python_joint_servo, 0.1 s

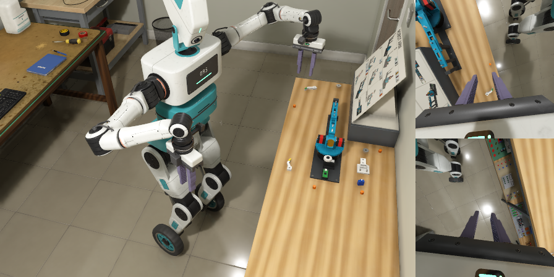R joints 110 75 -87 102 -80 110 -52, 398 -420 1064, 1 0 -100, 98 -17 1, 35. L joints 123 74 -103 101 -78 107 -52, 399 419 1066, 0 0 -100, -98 -17 0, 44. Torso joints 357. Base. Camera 1058 -1099 2110, -47 57 -67, 79 61 -4
right.servo_j([1.913, 1.312, -1.522, 1.773, -1.401, 1.918, -0.902])
right.gripper.move(0.035)
left.servo_j([2.145, 1.297, -1.798, 1.764, -1.353, 1.860, -0.915])
left.gripper.move(0.044)
torso.move(0.357)
base.move(0.000, 0.000, 0.000)

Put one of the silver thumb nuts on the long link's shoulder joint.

right.servo_j([1.911, 1.307, -1.522, 1.765, -1.403, 1.920, -0.906])
left.servo_j([2.142, 1.293, -1.799, 1.758, -1.353, 1.857, -0.917])
base.move(0.032, 0.000, 0.001)
